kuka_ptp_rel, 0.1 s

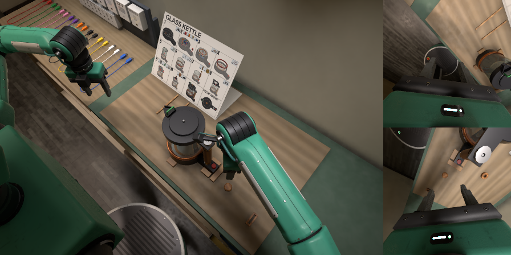R joints 86 53 -79 122 -88 98 121, 479 -222 215, 0 0 -100, 79 62 0, 68. L joints 96 66 -77 136 -75 101 -73, 385 270 273, 0 -1 -100, 59 -81 1, 59. Torso joints 623. Base. Camera 217 -350 916, 35 37 -86, 65 -75 -6

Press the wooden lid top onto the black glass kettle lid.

R: PTP_REL {A1 -0.29, A2 0.90, A3 -2.11, A4 0.24, A5 -1.36, A6 -1.96, A7 -0.65}
R: GRIP(61.9)
L: PTP_REL {A1 0.14, A2 0.00, A3 0.10, A4 -0.07, A5 0.20, A6 0.12, A7 -0.02}
SET_torso({t1 -1.4})
